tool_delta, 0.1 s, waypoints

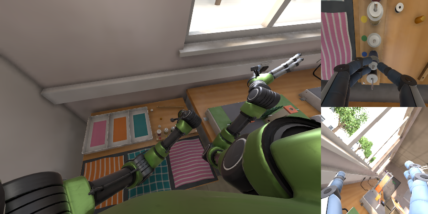R 549 304 462, 69 -36 62, 22 -72 -66, 126, tips 0 -75 146, 12 74 147, -12 74 147. L 141 698 327, -1 100 0, -17 0 99, 11, tips 0 14 145, 12 -13 146, -12 -14 146. Base. Head -10 55. Camera 791, 0 82 57, 100 0 0

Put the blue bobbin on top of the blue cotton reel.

R499499500t500500500i500500500m500500500 L500500509501500500489t500496499i500503499m500503499 B500500500 E502500
